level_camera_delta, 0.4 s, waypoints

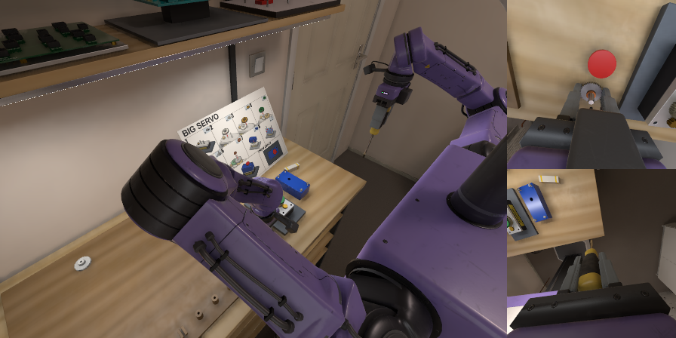R 387 383 629, 0 100 0, 73 0 68, 30. L 29 649 386, 0 100 0, 67 0 74, 38. Base. Camera 1523, 0 68 73, 100 -1 0

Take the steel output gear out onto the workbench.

R500500500500500500491 L500501500500500500515 B500500500
